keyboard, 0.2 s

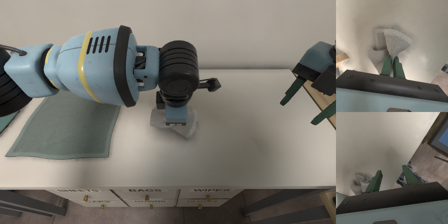R 285 267 221, 0 100 0, 62 0 -78, 56. L 18 375 284, 0 97 25, 0 25 -97, 9. Base. Head 0 52. Camera 1278, 0 78 62, 100 0 0

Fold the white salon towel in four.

L> f11 s13 i3 x3
